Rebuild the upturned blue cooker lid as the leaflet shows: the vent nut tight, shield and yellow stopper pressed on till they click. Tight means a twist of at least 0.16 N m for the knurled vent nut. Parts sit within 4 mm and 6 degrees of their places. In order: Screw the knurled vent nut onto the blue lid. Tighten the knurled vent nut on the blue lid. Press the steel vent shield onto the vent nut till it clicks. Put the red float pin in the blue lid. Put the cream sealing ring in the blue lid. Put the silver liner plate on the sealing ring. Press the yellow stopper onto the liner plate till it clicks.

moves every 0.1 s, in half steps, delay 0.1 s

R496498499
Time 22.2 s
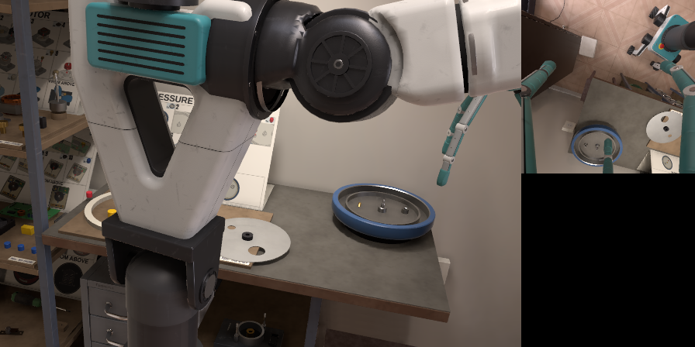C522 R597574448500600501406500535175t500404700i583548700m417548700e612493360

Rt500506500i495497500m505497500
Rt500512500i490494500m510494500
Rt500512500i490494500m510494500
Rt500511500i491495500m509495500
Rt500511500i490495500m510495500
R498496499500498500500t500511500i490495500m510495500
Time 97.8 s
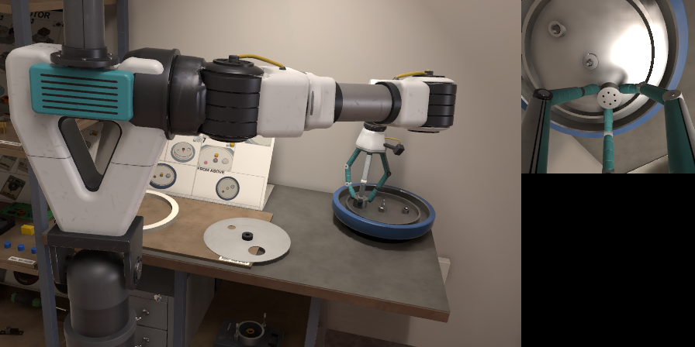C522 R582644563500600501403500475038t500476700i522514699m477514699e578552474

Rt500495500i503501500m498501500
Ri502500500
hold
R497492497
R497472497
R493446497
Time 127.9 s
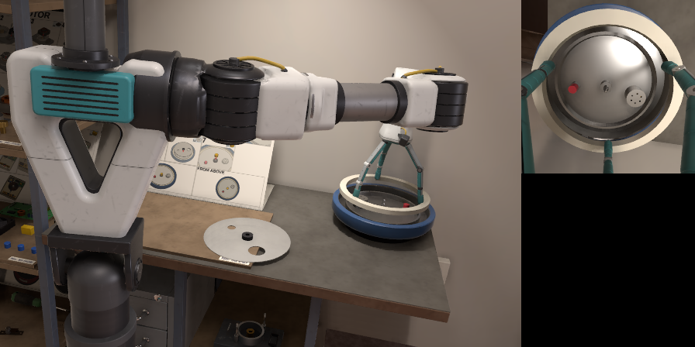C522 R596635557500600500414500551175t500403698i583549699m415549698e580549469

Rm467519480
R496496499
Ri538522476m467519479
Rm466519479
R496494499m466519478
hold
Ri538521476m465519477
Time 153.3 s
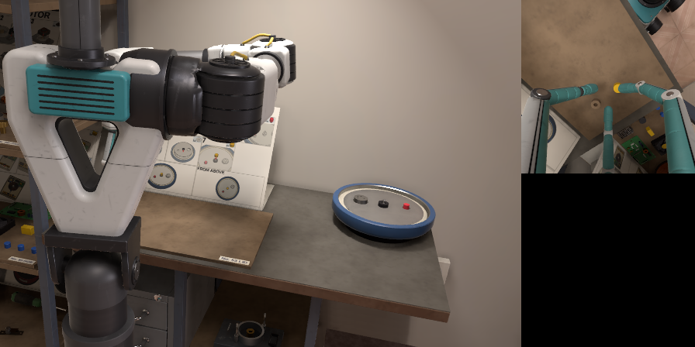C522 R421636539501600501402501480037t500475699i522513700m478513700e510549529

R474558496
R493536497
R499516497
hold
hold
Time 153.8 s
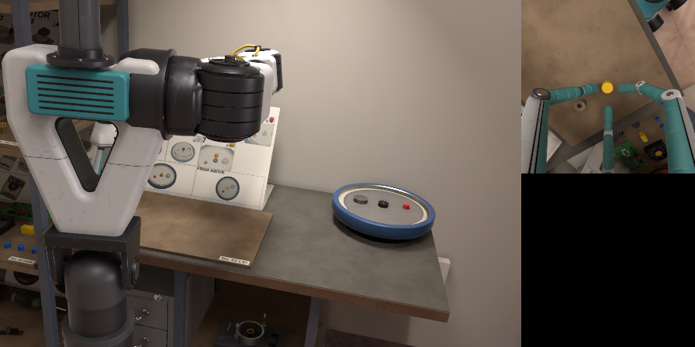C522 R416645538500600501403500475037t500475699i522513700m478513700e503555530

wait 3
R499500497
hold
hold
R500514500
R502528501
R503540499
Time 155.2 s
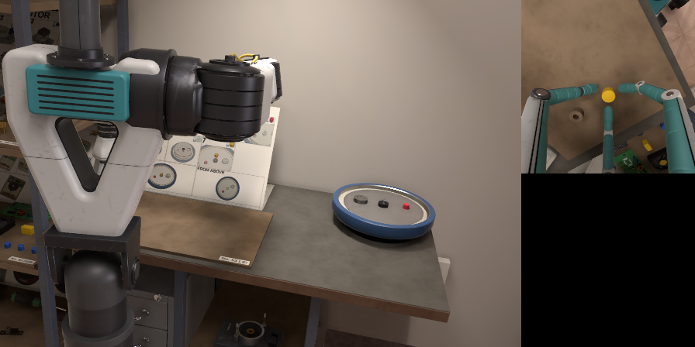C522 R417654538500600501403500476037t500475699i522513700m478513700e503561530

hold
hold
Rt500502500i498498500m503498500
R498498499t500505500i496497500m504497500
Ri496497500m504497500
Rt500505500i496498500m504497500
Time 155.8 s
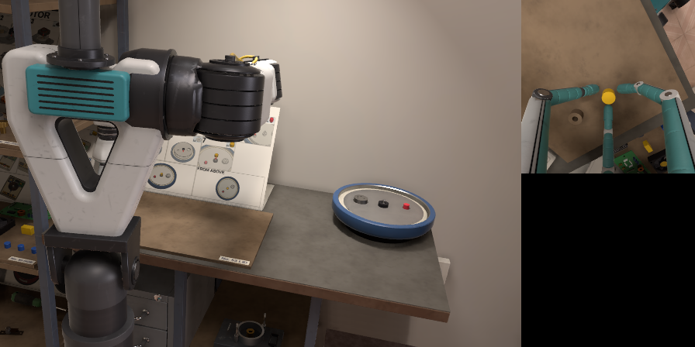C522 R417655538500600501403500476031t500478699i519511700m481511700e503561530

Rt500505500i496498500m505497500
Ri496498500
Rt500505500i496498500m505497500
Rt500505500i496497500m505497500
R499496497t500501499i498499499m502499499
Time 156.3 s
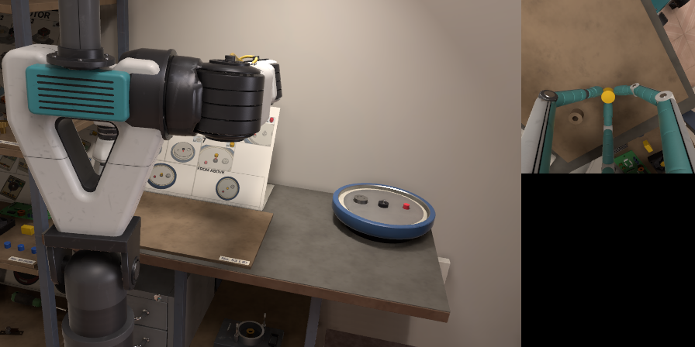C522 R417655539500600501403500476019t500485700i514508700m486508700e503561530

R499490497t500504498i493496497m507496497
R499482497t500508497i489493495m511494495
R498466499i489494496e501476503
R498452499
R498438499
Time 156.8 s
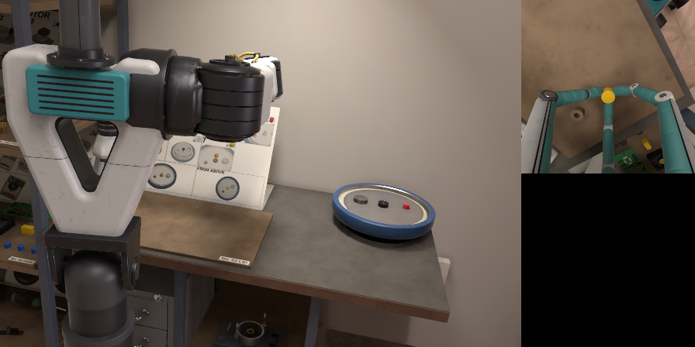C522 R417652539500600501403500476016t500485699i513508699m488507699e503559530

R499434497t500507498
R499440497
R497452497
R499470497
R499484497
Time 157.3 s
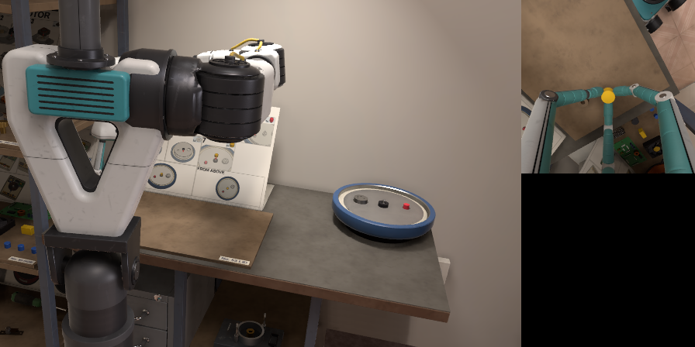C522 R417640538500600501403500475016t500485699i513508699m488508699e504552530

hold
Rm509493497
hold
R501498498
R521496502
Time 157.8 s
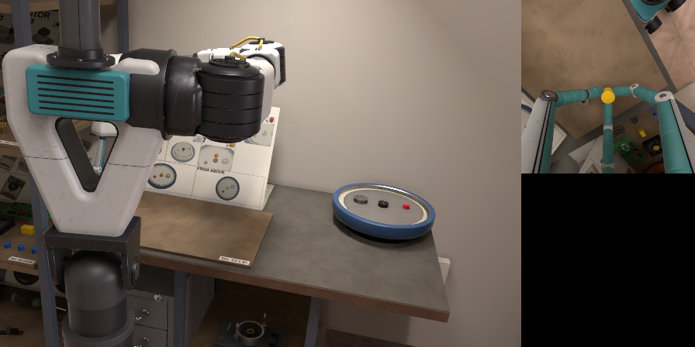C522 R417639538500600501403500476016t500485699i513508699m487507699e505551530

R545492505
R578486509i491493497m510494496
R603482511
R620478513
R626478513
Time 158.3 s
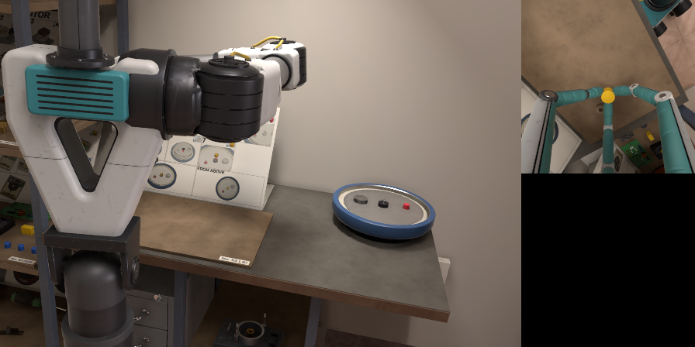C522 R432637540500600502403500476016t500485699i513507699m488507699e516550528

R628478514
R628480514e615484444
R628482514
R627482516
R626482513i490494497m509493497
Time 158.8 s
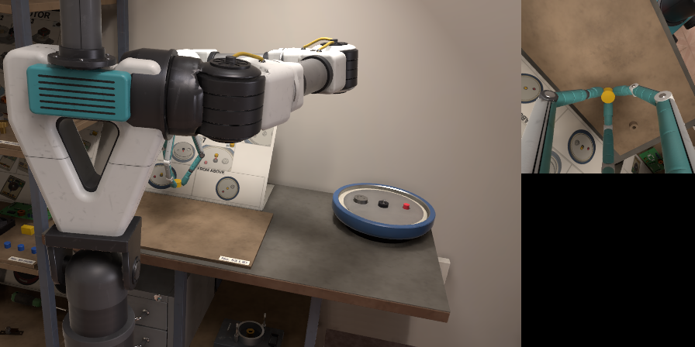C522 R460632543499600502403500476016t500485699i513507699m488507699e542547517

R626484513
R626486513
R626490513e575496424
R625494515e569496424
R626496513
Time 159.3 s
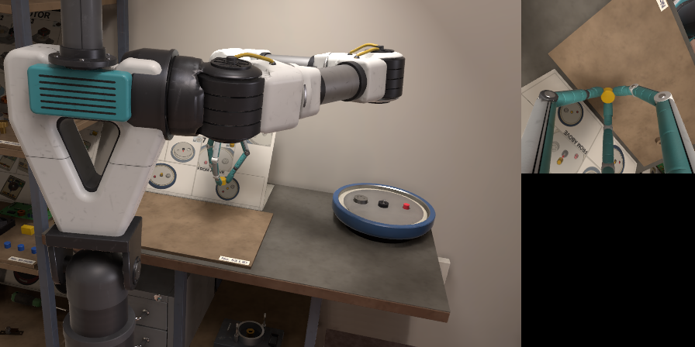C522 R488630546499600501403500475016t500485699i513507700m488507700e561546500

R626498513
R628498514
R627498516
R627498516
R627496516
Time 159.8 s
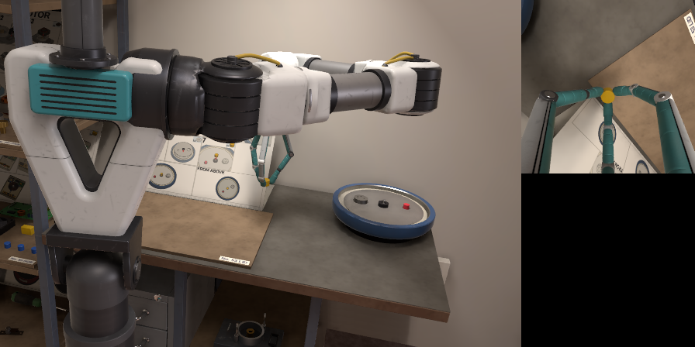C522 R516630549499600501403499475016t500485699i513507700m488507700e574547483

R626496513
R626496513e524498451
R628498514i491494496m509492496
R628496514
R629498512
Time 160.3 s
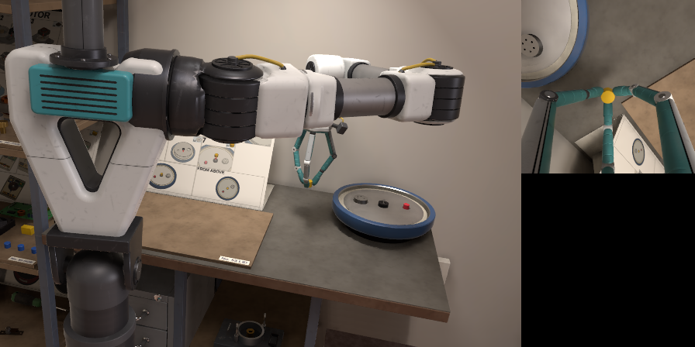C522 R545630553499600501403499475016t500485699i513507699m487507700e580547471

R629498512
R629498512
R627496516
R627496516
R623496516
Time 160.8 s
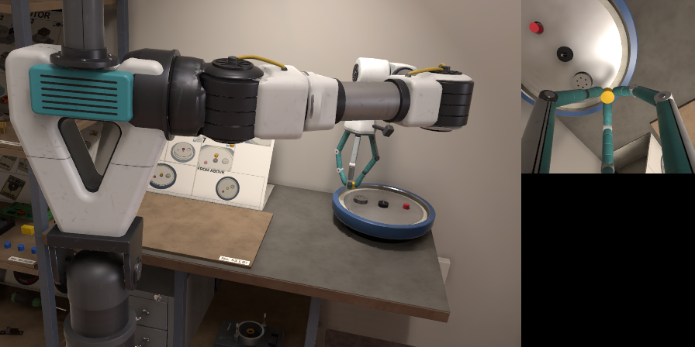C522 R573630556499600501403499475016t500485699i512507699m487506700e581548466

R613498513e494498521
R591498510
R566496507501498496500
R536496501
Ri493494497m510493496
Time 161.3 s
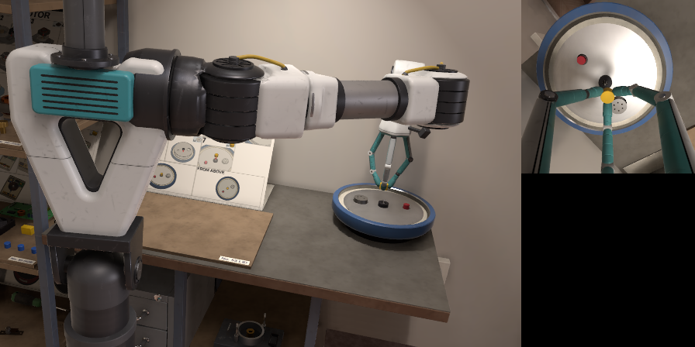C522 R595630558499600501403500475016t500485699i512507699m487506700e581548469

R501496498
hold
hold
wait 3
R496494499
hold
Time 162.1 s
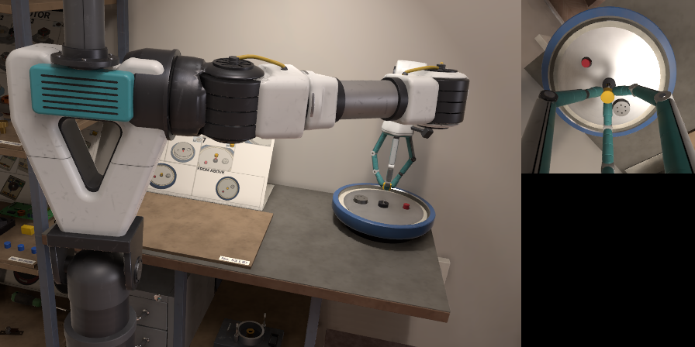C522 R596630558500600501403501475016t500485699i513507699m487506699e580548469

hold
R497496497
hold
R497500497t500510497i490493496m511492495
R496516494t500514495i484490494m517488493
R495534491t500515495i483490493m517488492
R497540492m517488492
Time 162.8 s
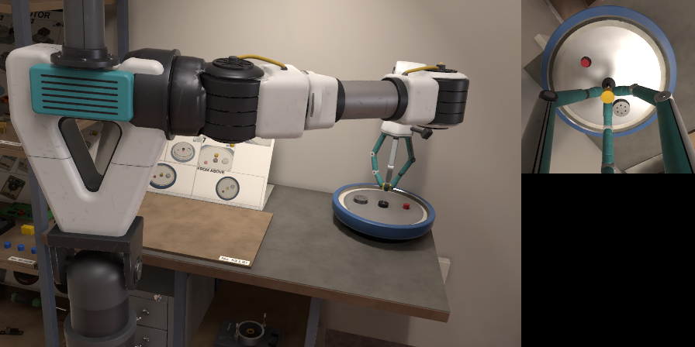C522 R596631558500600501403501475015t500485699i512507699m488506699e580548469

R498538495i484489493
R497528497
R497522497
R497518497
R497514497
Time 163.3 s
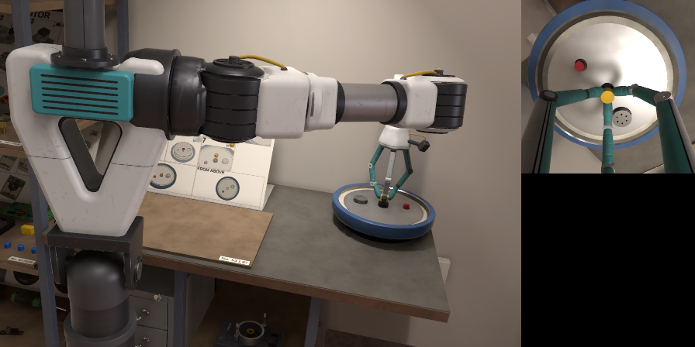C522 R596639558500600501403501475015t500485699i512507699m488506699e580550469

R497510497
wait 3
R498500495t500513496i488491495m514489494
R498498495t500510497i492493497m510491496
R498494495t500508498i495495498m507493497
R497492497t500506498i497496499m506495498
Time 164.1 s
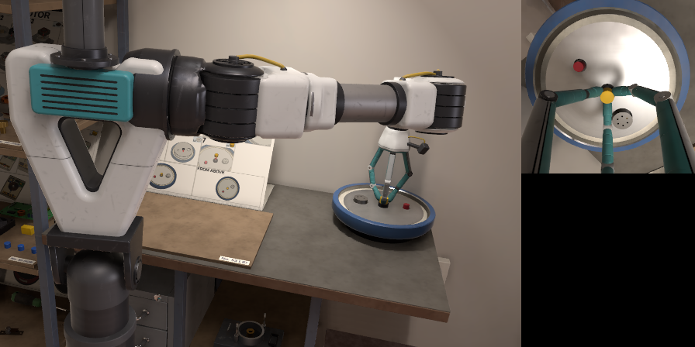C522 R596640558500600502403501475015t500485699i512506699m488506699e580551469

R497490497t500505498i499498499m505496498
R497490497t500505499i499498500m504497499
Rt500504499i499499500
Rm503498499
hold
R497492497t500503499i499499499
hold
Rt500502499m502499499
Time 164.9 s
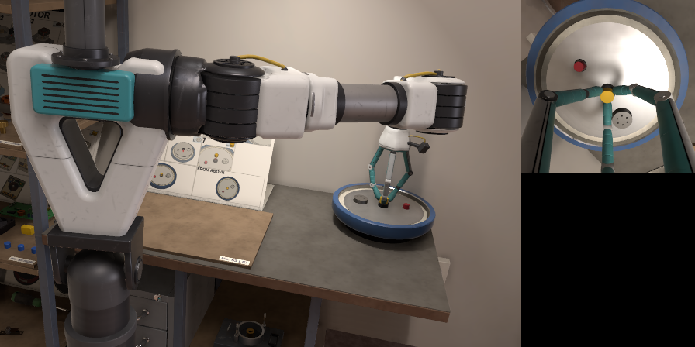C522 R596640558500600501403500475018t500484700i514507699m486507700e580551469

Rt500501500i499500500m501500500
Rt500499500i500500501m499500500
R497494497t500499500i501501500m499500500
Rt500498500i502501500m498501500
Rt500498500i503502500
Rt500495500i506503500m495504500
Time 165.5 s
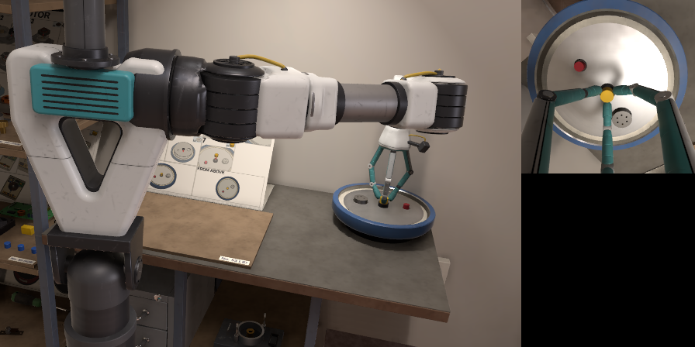C522 R596639557500600501403501475021t500482700i514507700m485507700e580550469

Rt500495500i506504500m494504499
Rm496504499
hold
R497492497
R497472497
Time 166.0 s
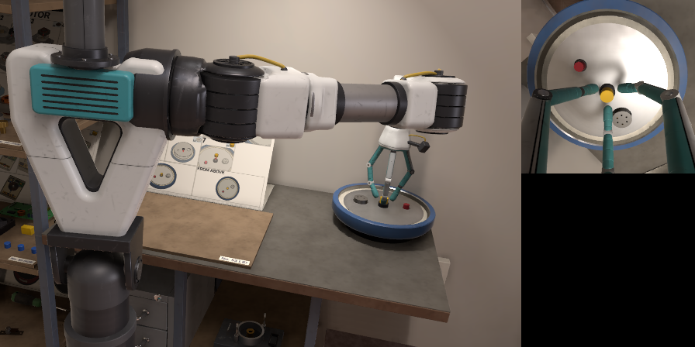C522 R596639557500600501403501475035t500476700i521512700m479512699e580550469

R497446497
R489412496
R478390496
R462382493
R452388490
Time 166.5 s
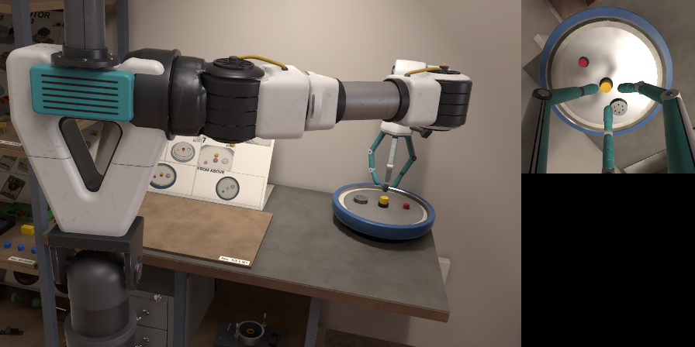C522 R594627557500600502403501475036t500476700i521512700m479512699e581547467

R452410492
R461434491
R474462494
R486482497499500502500
R494494498
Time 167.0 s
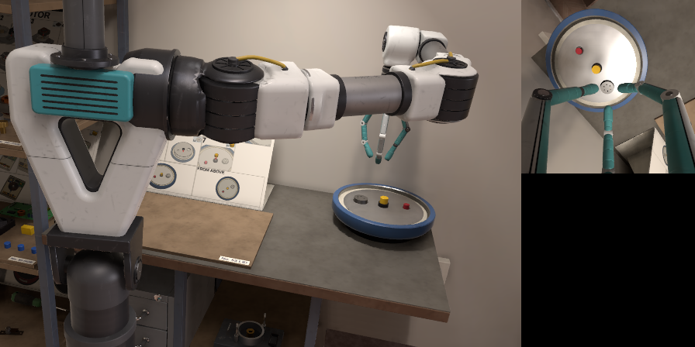C522 R586609556501600502403501475036t500476700i521512700m479512699e581543466

hold
hold
hold
hold
hold
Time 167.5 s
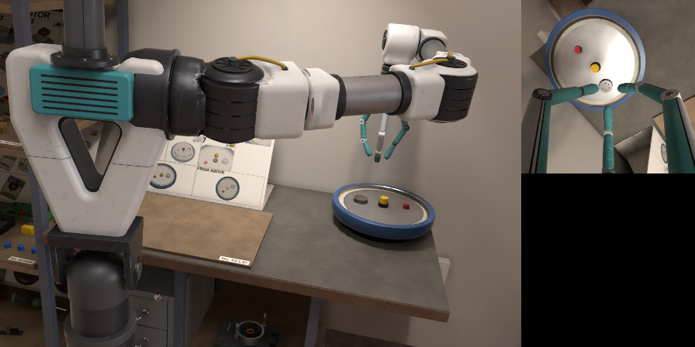C522 R586609556500600501403500475036t500476700i521512700m479512699e581543466

hold
hold
hold
hold
hold
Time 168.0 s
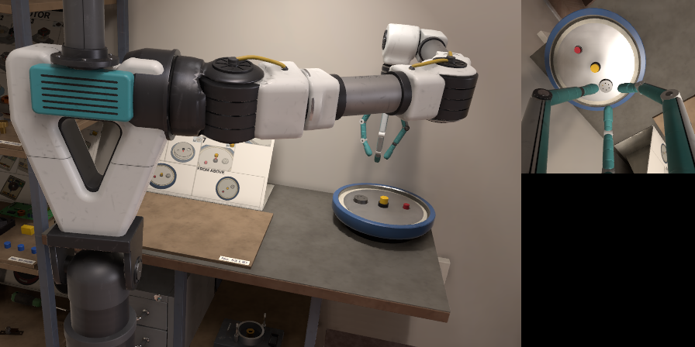C522 R586609556500600501403500475036t500476700i521512700m479512699e581543466

done
